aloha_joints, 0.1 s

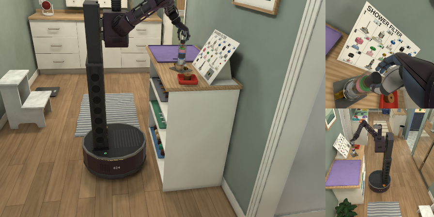R joints 134 29 -125 118 81 -72 108, 487 -94 1079, 1 1 -100, 93 -38 0, 34, tips 12 16 105, 21 61 106, 6 64 106, -8 36 48, -19 35 43. Torso joints 657. Base. Camera -34 -1785 1463, 21 86 -46, 98 -21 5
[2.333, 0.505, -2.186, 2.061, 1.418, -1.253, 1.879, 0.42, 0.012, 0.016, 0.105, 0.021, 0.061, 0.106, 0.006, 0.064, 0.106, -0.008, 0.036, 0.048, -0.019, 0.035, 0.043, 0.657, 0.000, 0.000, 0.000]

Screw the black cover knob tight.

[2.461, 0.512, -2.202, 2.104, 1.524, -1.252, 1.848, 0.59, 0.012, 0.005, 0.105, 0.020, 0.073, 0.106, 0.006, 0.075, 0.106, -0.008, 0.035, 0.050, -0.018, 0.033, 0.047, 0.658, 0.000, 0.000, 0.000]
